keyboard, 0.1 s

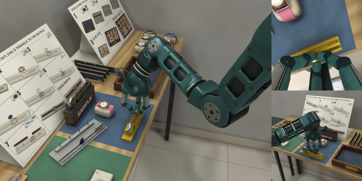R 5 617 662, 0 100 0, 96 0 29, 4, tips 0 -11 152, 8 5 153, -9 5 153. Base. Camera 665, 0 63 78, 100 0 0

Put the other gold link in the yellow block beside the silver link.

> f1 x4
